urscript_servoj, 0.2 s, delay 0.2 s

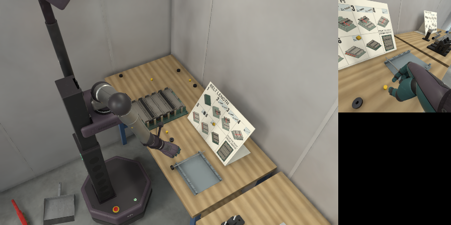R joints 90 58 22 121 -43 -30 27, 330 -320 73, 40 28 -87, 57 -82 0, 7, tips 15 32 124, 16 62 126, 6 44 74, -10 40 66, -21 39 59. Torso joints 826. Base. Camera -173 -1131 1488, 32 57 -75, 87 -49 1
servoj([1.5708, 1.0084, 0.3835, 2.1168, -0.7487, -0.5176, 0.4705])
rq_move(238)
set_thumb([0.015, 0.032, 0.124])
set_index([0.016, 0.062, 0.126])
set_middle([0.006, 0.044, 0.074])
set_ring([-0.010, 0.040, 0.066])
set_little([-0.021, 0.039, 0.059])
set_torso([0.826])
set_base([0.000, 0.000, 0.0000])

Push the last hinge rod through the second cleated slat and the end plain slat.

servoj([1.4469, 0.9771, 0.2567, 2.1463, -0.2082, -0.6988, 0.4621])
set_thumb([0.015, 0.031, 0.124])
set_index([0.015, 0.062, 0.126])
set_middle([0.006, 0.044, 0.073])
set_base([0.000, 0.000, -0.0001])
